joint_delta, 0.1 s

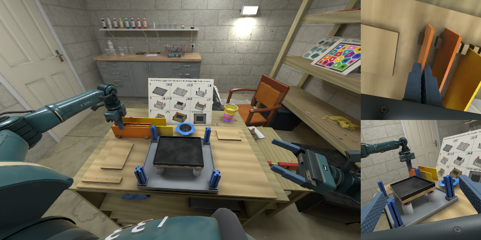R joints 35 71 -58 102 0 51 -115, 436 -195 202, 24 97 7, 97 -24 0, 110. L joints 64 66 -64 76 -100 90 -67, 481 485 97, -1 0 -100, 96 26 -1, 3. Torso joints 409. Base. Head 18 38. Camera 111 27 530, 75 25 -62, 31 -95 0

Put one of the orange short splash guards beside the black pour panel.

L519504507507503526502497 B500500500
